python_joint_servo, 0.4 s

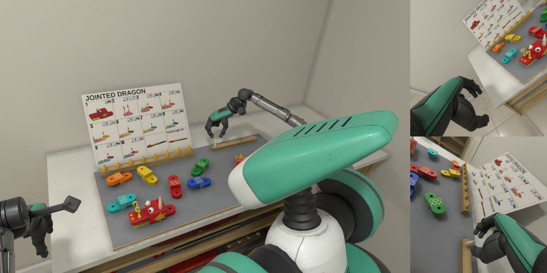R joints 114 55 -81 65 108 -70 -36, 695 -335 91, 1 1 -100, 73 68 1, 23, tips 15 28 124, 24 66 125, 6 66 126, -10 40 66, -22 39 59. L joints 86 91 -39 106 100 -77 -2, 522 404 172, 0 0 -100, -94 34 0, 49, tips 15 -15 125, 24 -79 126, 6 -78 125, -10 -40 66, -21 -39 60. Torso joints 82. Base. Camera -4 438 726, 60 -60 -53, -68 -73 6
right.servo_j([1.990, 0.957, -1.414, 1.126, 1.881, -1.213, -0.621])
right.gripper.move(0.023)
right.move_thumb(0.015, 0.028, 0.124)
right.move_index(0.024, 0.066, 0.125)
right.move_middle(0.006, 0.066, 0.126)
right.move_ring(-0.010, 0.040, 0.066)
right.move_little(-0.022, 0.039, 0.059)
left.servo_j([1.499, 1.585, -0.677, 1.851, 1.740, -1.350, -0.041])
left.gripper.move(0.049)
left.move_thumb(0.015, -0.015, 0.125)
left.move_index(0.024, -0.079, 0.126)
left.move_middle(0.006, -0.078, 0.125)
left.move_ring(-0.010, -0.040, 0.066)
left.move_little(-0.021, -0.039, 0.060)
torso.move(0.082)
base.move(0.000, 0.000, 0.000)

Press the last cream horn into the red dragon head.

right.servo_j([1.942, 0.973, -1.412, 1.152, 1.876, -1.167, -0.629])
right.gripper.move(0.013)
right.move_thumb(0.015, 0.033, 0.124)
right.move_index(0.024, 0.062, 0.125)
right.move_middle(0.006, 0.060, 0.125)
right.move_little(-0.021, 0.039, 0.060)
left.servo_j([1.499, 1.584, -0.677, 1.850, 1.739, -1.351, -0.041])
left.move_thumb(0.015, -0.016, 0.125)
left.move_little(-0.021, -0.039, 0.059)
